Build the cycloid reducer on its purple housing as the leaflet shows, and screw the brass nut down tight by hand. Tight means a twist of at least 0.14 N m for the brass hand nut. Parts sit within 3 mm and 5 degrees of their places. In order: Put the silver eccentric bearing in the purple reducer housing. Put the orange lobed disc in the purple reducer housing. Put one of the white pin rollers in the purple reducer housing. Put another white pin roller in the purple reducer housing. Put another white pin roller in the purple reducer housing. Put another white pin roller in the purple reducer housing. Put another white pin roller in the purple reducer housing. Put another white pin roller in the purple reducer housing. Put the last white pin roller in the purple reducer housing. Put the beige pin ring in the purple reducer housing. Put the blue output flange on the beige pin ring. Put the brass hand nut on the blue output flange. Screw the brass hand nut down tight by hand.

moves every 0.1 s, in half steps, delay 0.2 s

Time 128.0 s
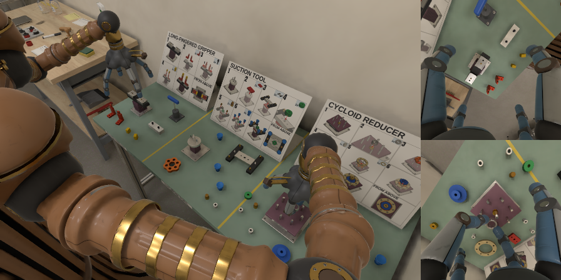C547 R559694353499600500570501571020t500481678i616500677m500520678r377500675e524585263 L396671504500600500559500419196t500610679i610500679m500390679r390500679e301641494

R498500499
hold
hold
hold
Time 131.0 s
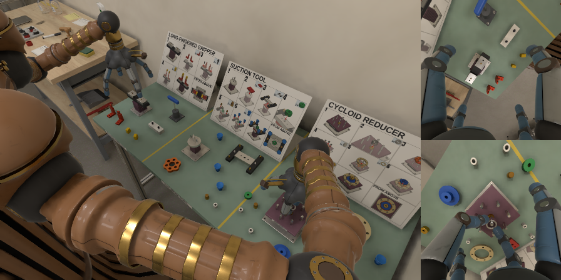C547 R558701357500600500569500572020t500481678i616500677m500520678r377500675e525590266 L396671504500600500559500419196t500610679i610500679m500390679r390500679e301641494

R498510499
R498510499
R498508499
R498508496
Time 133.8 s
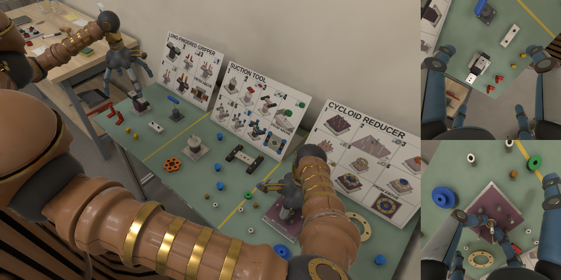C547 R558705357500600500569500572023t500477676i636500665m500520674r369500670e525593266 L396671504500600500559500419196t500610679i610500679m500390679r390500679e301641494

R458440524500494500500t500482501m500519501r492500493e503464507
R420470546500490500500t500483500m500517500r496500496e510484524
R397490561499488502500t500483500m500518500e516496539
R393496563499486502500t500486500m500515500e520500551
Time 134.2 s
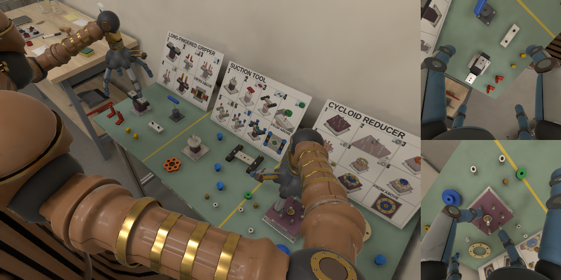C547 R548694362500600501566499575070t500455679i645500658m500544679r355500659e526585267 L396670504500600500559500419196t500610679i610500679m500390679r390500679e301642494

R391498562500486500500t500491500m500510500r496500496e520506554
R389500561500486500500e521510560
R387500561500486503500r495500496e521514577
R387500561500486503500e520516581
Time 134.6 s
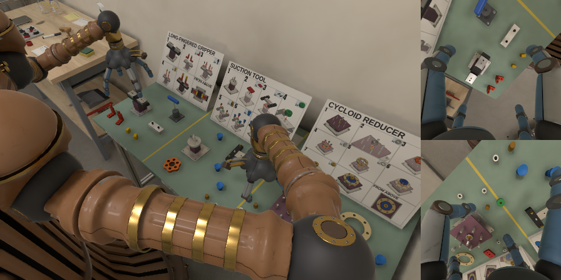C547 R524694377501600500558500581099t500441679i645500658m500559679r357500660e530585279 L396670504500600500559500419196t500610679i610500679m500390679r390500679e301641494

R390498564500486500500r498500498e518520587
R393498563500486500500e516520598
R392500560500486503500e510520599
R392496560502486501500e505520602
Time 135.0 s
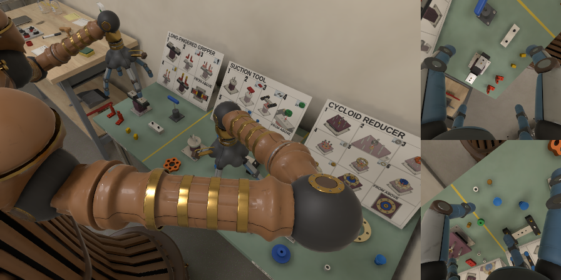C547 R500694391501600499549500587100t500440679i645500658m500559679r354500658e534589299 L396671504500600500559500419196t500610679i610500679m500390679r390500679e301641494

R391498559500486500500e498524615
R391498559500486500500e493526616
R396500558502486501500e484524614
R403500553500488503500e479518608
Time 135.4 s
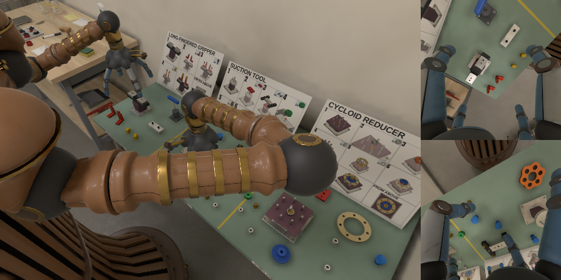C547 R476693405501600499539500592100t500440679i645500658m500559679r354500658e534594325 L396671504500600500559500419196t500610679i610500679m500390679r390500679e301641494

R412498547500490503500e474520597
R421498541502490501500e471518588
R433502535502490501500e473514574
R443506531502492501500
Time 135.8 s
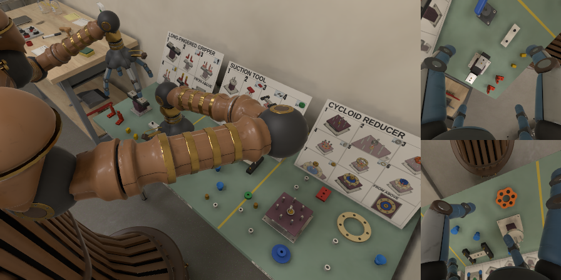C547 R456694417500600499532501595100t500440679i645500658m500559679r354500658e528597348 L396671504500600500559500419196t500610679i610500679m500390679r390500679e301641494

R458514521502494501500
R475524511
R488526503
R497520498
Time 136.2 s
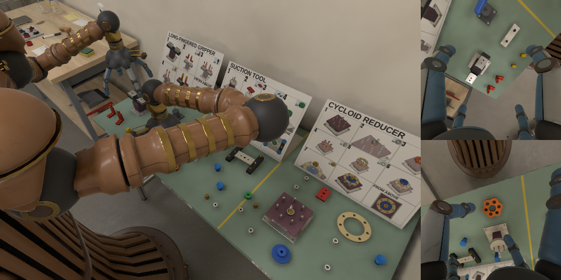C547 R446697422500600499527501596100t500440679i645500658m500559679r354500658e524601358 L396671504500600500559500419196t500610679i610500679m500390679r390500679e301641494

R500512497
hold
hold
hold
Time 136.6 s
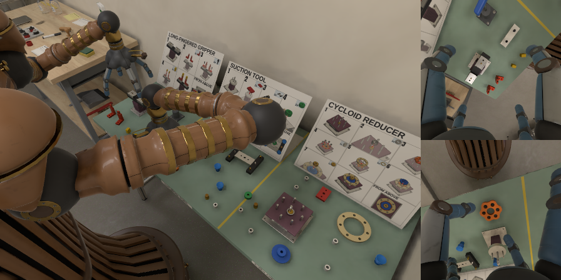C547 R445700423500600500527500596100t500440679i645500658m500559679r354500658e523604358 L396671504500600500559500419196t500610679i610500679m500390679r390500679e301641494

hold
R501498496
R502498494
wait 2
R500502497t500501500m500499500
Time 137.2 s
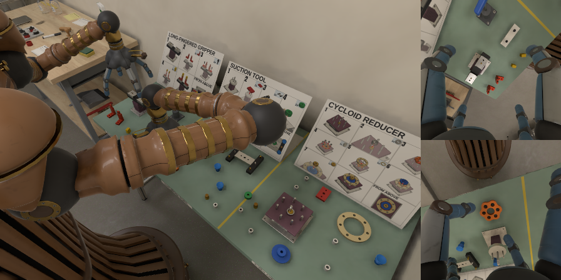C547 R446700422500600500527500596100t500440679i645500658m500559679r354500658e523604358 L396671504500600500559500419196t500610679i610500679m500390679r390500679e301641494

R500518497t500505500m500495500
R500536497e494518505
R502552497501498498500t500503499m500495499e494524505
R504560495t500511497i495500504m500484496r505500504e493530503
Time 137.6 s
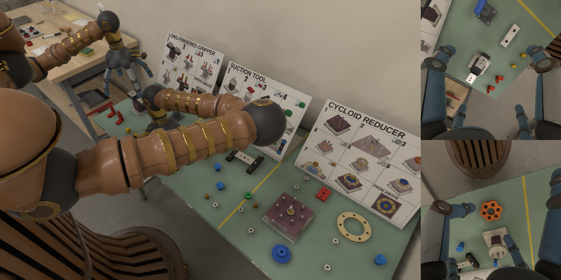C547 R446703422500600499527501596094t500443679i645500658m500557679r354500658e523606358 L396671504500600500559500419196t500610679i610500679m500390679r390500679e301641494

R502558494t500504499i500500501m500495499r501500500
R501546496t500499501i501500499m500503501r499500499
R500532497
R500520497
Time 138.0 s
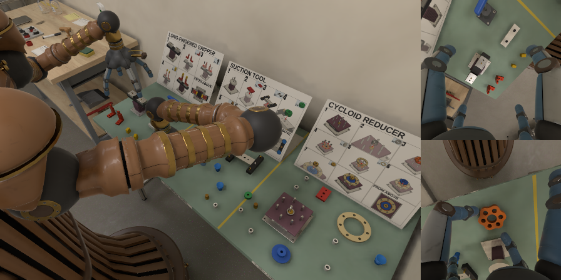C547 R446716422500600500526500596077t500451677i643500659m500547677r357500659e521613358 L396671504500600500559500419196t500610679i610500679m500390679r390500679e301641494

R500508497500500500500
hold
hold
Rt500503500m500498500
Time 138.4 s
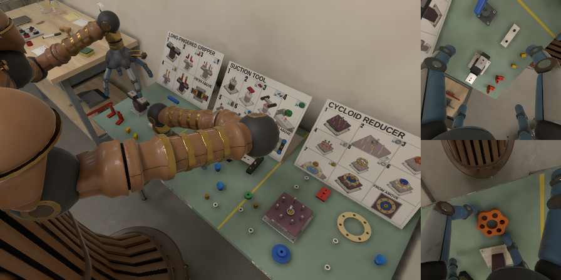C547 R446720422500600500526500596087t500447679i645500658m500553679r354500657e521614358 L396671504500600500559500419196t500610679i610500679m500390679r390500679e301641494

Rt500505500m500496500
Rt500505500
Rt500505500m500496500
Rt500505500m500496500
Rt500505500m500496500
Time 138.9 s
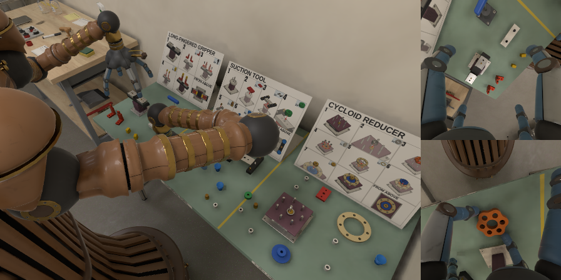C547 R446720422500600500526500596078t500452679i645500658m500550678r354500657e521614358 L396671504500600500559500419196t500610679i610500679m500390679r390500679e301641494

Rt500505500m500496500
Rt500504499m500495499
Rt500513495i495500504m500481494r506500505
Rt500522490i492500506m500468486r507500506
Rt500524489i492500506m500464484r508500506
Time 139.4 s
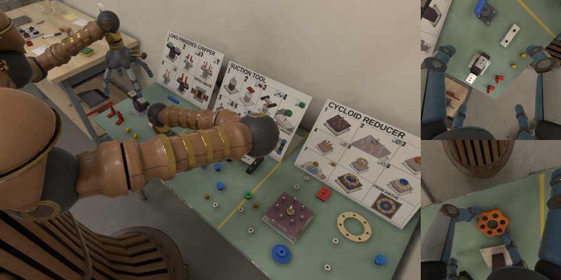C547 R446720422500600500526500596071t500457679i645500658m500547678r355500658e521614358 L396671504500600500559500419196t500610679i610500679m500390679r390500679e301641494

R500498497t500524489i492500506m500464484r508500506
R500490497i492500505r508500506
R500478497i492500505r508500505
R501460496i492500505r508500505e504476501
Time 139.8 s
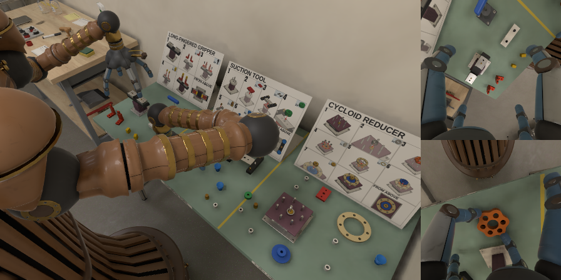C547 R446719422500600500526500596069t500458678i634500666m500546678r365500666e521614358 L396671504500600500559500419196t500610679i610500679m500390679r390500679e301641494

R504444495i494500504r508500505e508464499
R511430491i494500504r508500505e513456489
R525422483500502500500i494500504r509500505e519450474
R549424469500508500500i493500504r509500504e529446447
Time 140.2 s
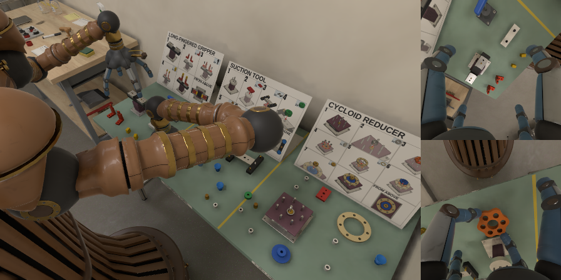C547 R448707421501600500526500596069t500458678i626500671m500546678r375500672e523607357 L396671504500600500559500419196t500610679i610500679m500390679r390500679e301641494

R574434455500512500500i493500504e538448414
R593454444499512502500i493500503r504500502e536454395
R603476439499514502500e529464388
R603492439500514500500
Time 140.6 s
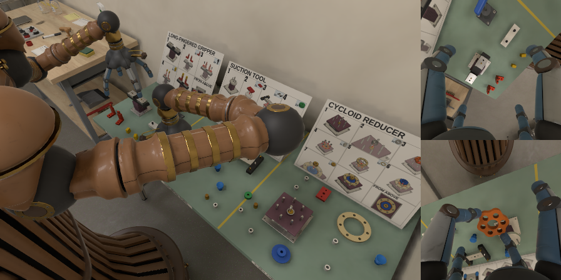C547 R463693412500600500533500594069t500458678i618500676m500546678r384500676e531595339 L396671504500600500559500419196t500610679i610500679m500390679r390500679e301641494

R605498437498514499500
R605500437498514499500e508484390
R606498436500514500500e501478392
R607500434500514500500e494480399
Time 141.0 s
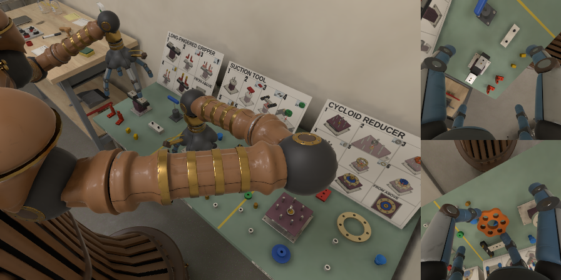C547 R486692399500600500543500590069t500458678i615500677m500546678r385500677e535591312 L396671504500600500559500419196t500610679i610500679m500390679r390500679e301641494

R607500434498514499500e491480403
R606500436498514499500e487486412
R606498436500514497500e484484419
R606498436501514498500e481488427
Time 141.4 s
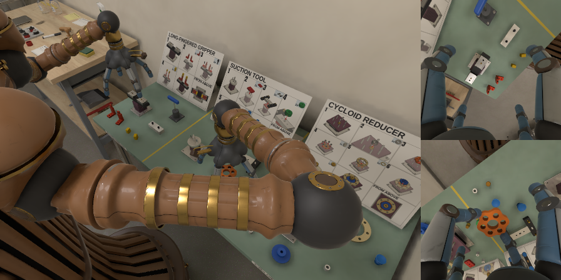C547 R510693385499600500553501585069t500458678i615500677m500546678r385500677e533586289 L396671504500600500559500419196t500610679i610500679m500390679r390500679e301641494

R605496437500514500500e482490433
R598498440498514499500e483494448
R590500444500512497500e486494461
R580502451500510500500e487502466
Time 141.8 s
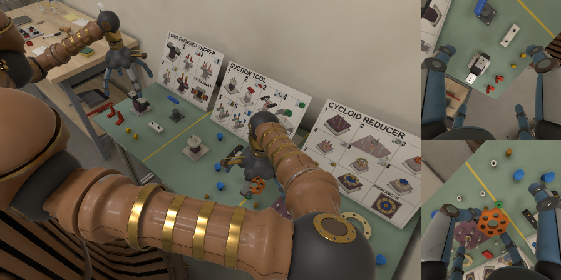C547 R534692371499600500562500579069t500458678i615500677m500546678r385500677e528584274 L396670504500600500559500419196t500610679i610500679m500390679r390500679e301641494

R573498457500510497500e490500476
R560504462500508497500e493504483
R552500469500506497500
R542506473500506500500
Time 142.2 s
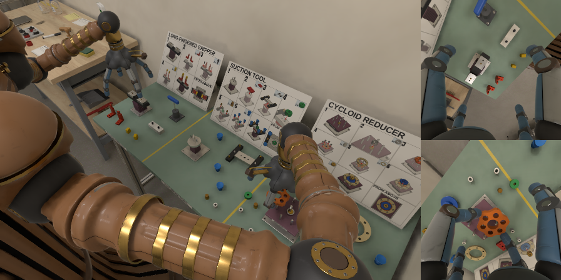C547 R550693361500600500567500574069t500458678i615500677m500546678r385500677e526584267 L396670504500600500559500419196t500610679i610500679m500390679r390500679e301641494

R532506479500504500500
R519506487
R506508495
R500506497
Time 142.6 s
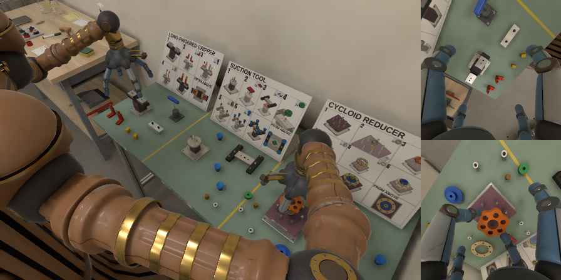C547 R558694357499600500569501572069t500458678i615500677m500546678r385500677e525586265 L396670504500600500559500419196t500610679i610500679m500390679r390500679e301641494

hold
R498498499
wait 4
R497498500
hold
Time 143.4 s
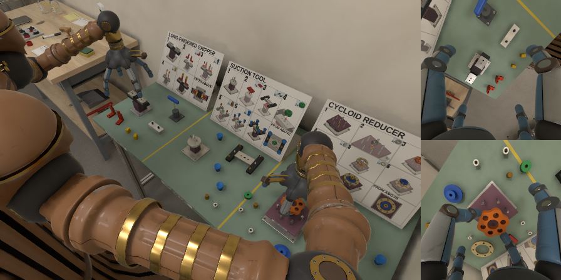C547 R558695357500600500569500572069t500458678i615500677m500546678r385500677e525586265 L396671504500600500559500419196t500610679i610500679m500390679r390500679e301641494

R497498500
hold
hold
R501506496499502502500
R501516491499502504500
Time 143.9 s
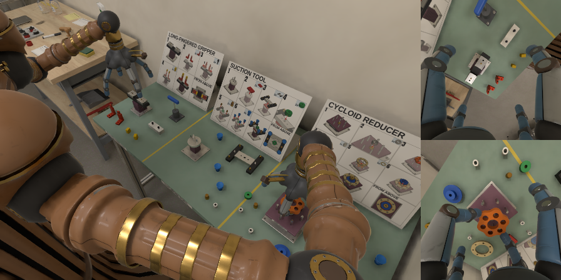C547 R558695357500600500569500572069t500458678i615500677m500546678r385500677e525586265 L396671504500600500559500419196t500610679i610500679m500390679r390500679e301641494

R504524495495500506500e509516519
R503528500493500507500e516512536
R503526502493500507500
R502522501494500505500
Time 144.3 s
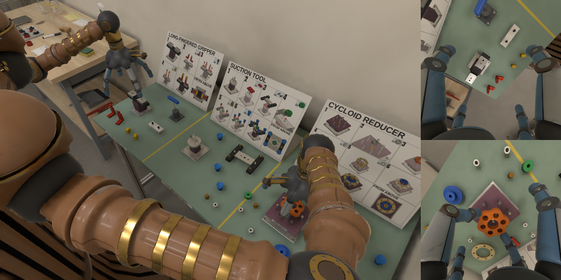C547 R558700356496600497569505572069t500458678i615500677m500546678r385500677e527589269 L396670504500600500559500419196t500610679i610500679m500390679r390500679e301641494

R498518499
R497514498
R497508498
R498506499
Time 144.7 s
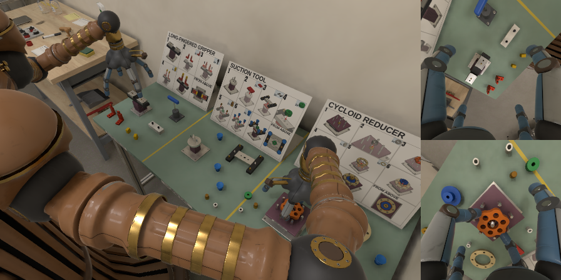C547 R559705357492600494569510572069t500458678i615500677m500546678r385500677e528592272 L396671504500600500559500419196t500610679i610500679m500390679r390500679e301641494

R498504499
R495504496
R495504494
R495504494
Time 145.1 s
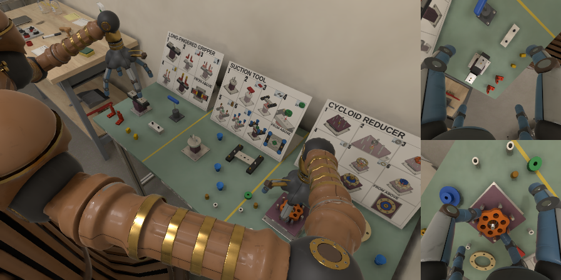C547 R559706356493600494569510572068t500458678i615500677m500546678r385500677e528593272 L396671504500600500559500419196t500610679i610500679m500390679r390500679e301641494

R495504494501500498500t500522490m500463483
R495500496502500497500
R495498496505500496500
R498500496505500496500
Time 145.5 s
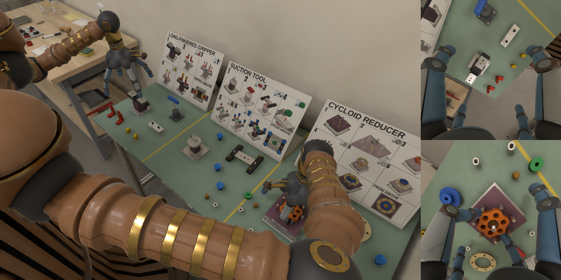C547 R558707356494600494569508572068t500458678i615500677m500546678r385500677e527593271 L396671504500600500559500419196t500610679i610500679m500390679r390500679e301641494

R498504496505500496500
R497506498505500496500
R497504498505500494500
R497504498505500494500
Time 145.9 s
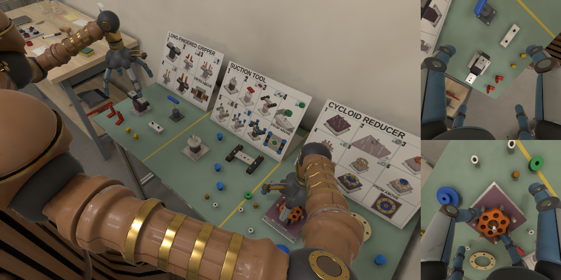C547 R558707356497600498569504572068t500458678i615500677m500546678r385500677e526594267 L396671504500600500559500419196t500610679i610500679m500390679r390500679e301641494

hold
hold
hold
Rt500517494m500472489
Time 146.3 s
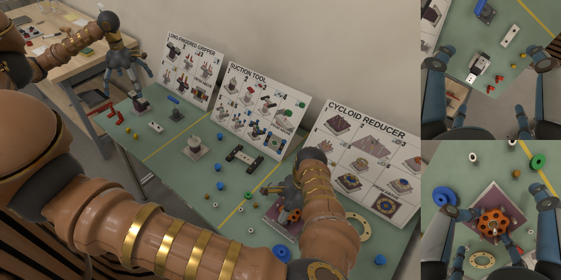C547 R558708356500600501569500572068t500458678i615500677m500546678r385500677e525594266 L396671504500600500559500419196t500610679i610500679m500390679r390500679e301641494

Rt500506498m500490497
Rt500499500m500501500
Rt500499500m500501500
Rt500499500m500501500
Rt500498500m500501500
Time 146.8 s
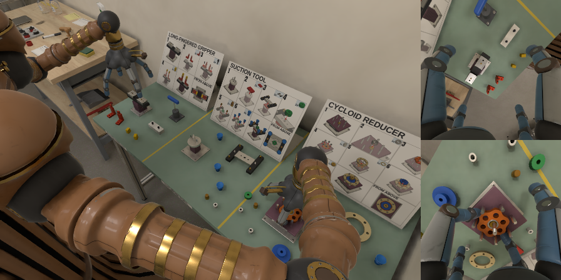C547 R558708356500600501569500572073t500456678i615500677m500549678r385500677e525594266 L396671504500600500559500419196t500610679i610500679m500390679r390500679e301641494

Rt500492500i507500497m500505500r493500497
Rt500490500i519500490m500507500r483500491
Rt500490500i520500489m500508500r483500490
Rt500493501i519500487m500506501r484500489
Ri515500488m500503501r483500487
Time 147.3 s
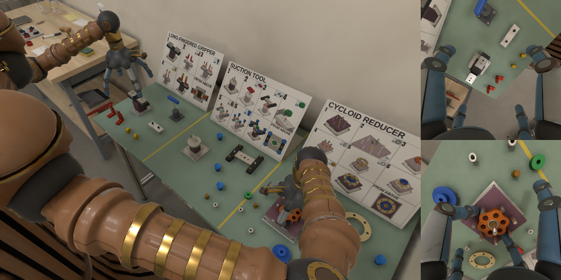C547 R558708356500600501569500572089t500446678i631500669m500554678r371500670e525594266 L396671504500600500559500419196t500610679i610500679m500390679r390500679e301641494

Rt500506499i508500493m500491499r489500492
Rt500517496i498500502m500478495r499500500
Rt500525492m500467488r508500506
Rt500496502i503500498m500506502r497500498
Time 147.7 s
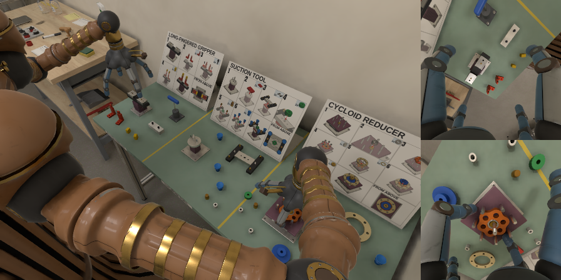C547 R558708356500600501569500572078t500451677i643500660m500548677r357500660e525594266 L396671504500600500559500419196t500610679i610500679m500390679r390500679e301641494

Rt500489503m500510502
Rt500488503m501512503
hold
R498498499i501500499m500502501
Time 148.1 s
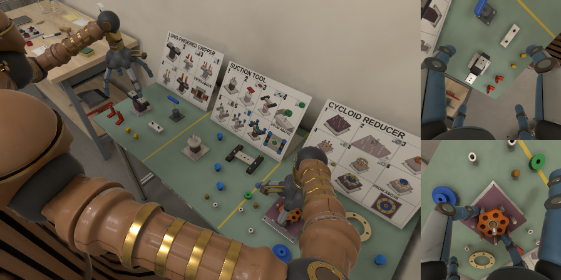C547 R558708356500600501569500572087t500447679i645500659m500553679r355500658e525594266 L396671504500600500559500419196t500610679i610500679m500390679r390500679e301641494

R500484500t500501500m500501500
R501466498t500502500e502474501
R498446499m500499500
R497438500m500498500
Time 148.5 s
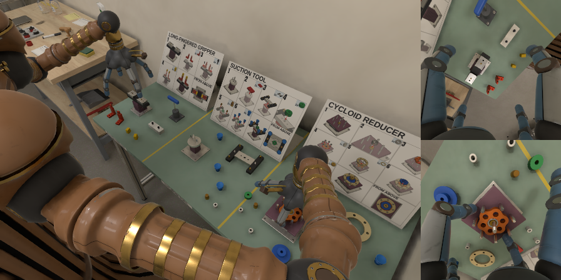C547 R558705356500600501569499572091t500445679i646500658m500555679r354500658e525592265 L396671504500600500559500419196t500610679i610500679m500390679r390500679e301642494

R497448500
R498466499
R500484497
hold
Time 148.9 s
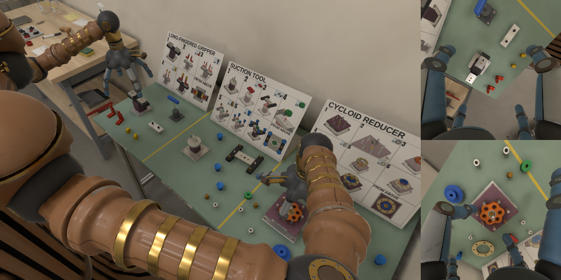C547 R558694356500600501569499572089t500446679i646500658m500554679r354500658e524585264 L396671504500600500559500419196t500610679i610500679m500390679r390500679e301642494

hold
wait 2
Rt500492502i495500504m500508502r505500504
Rt500478504i484500512m500526504r516500512
Rt500461503i472500518m500539502r528500518
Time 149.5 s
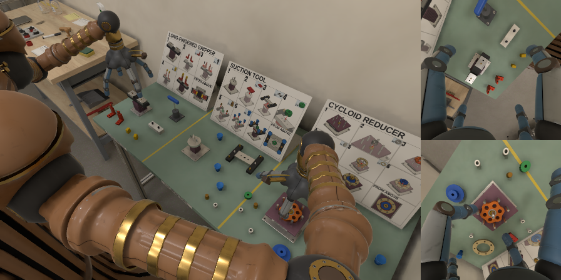C547 R558693356500600501569500572089t500446679i646500658m500554679r354500658e524585264 L396671504500600500559500419196t500610679i610500679m500390679r390500679e301642494

Rt500455498i470500517m500546498r530500517
Rt500470496m500533495
Rt500484496m500518496
Rt500493498i496500501
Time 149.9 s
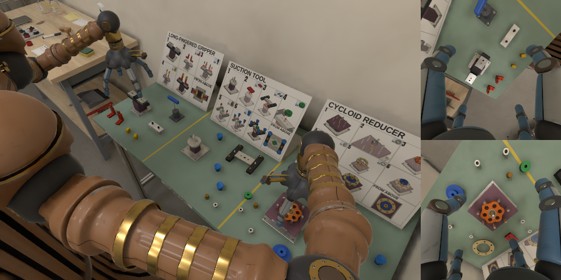C547 R558693356500600501569500572180t500400682i616500676m500599682r384500676e524585264 L396671504500600500559500419196t500610679i610500679m500390679r390500679e301642494

hold
Rt500499500
R497498500t500507500i497500500m500497500r504500500
R504492508500504500500t500512500i492500500m500492500r509500500
